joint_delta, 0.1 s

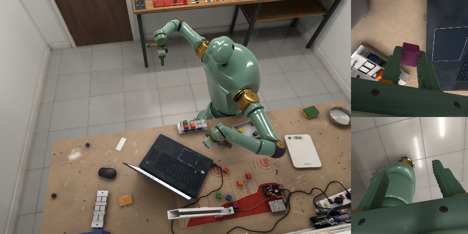R joints 137 88 -97 128 -126 135 8, 398 -391 913, 0 0 -100, -29 -96 0, 68. L joints 123 82 -89 127 141 -108 6, 435 320 894, 7 -22 -97, 96 26 1, 24. Torso joints 144. Base. Camera 846 709 2036, -24 -47 -85, -89 45 0

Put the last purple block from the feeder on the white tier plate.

R508501506500498515492500 L567399438532506518537490 T495 B500500500
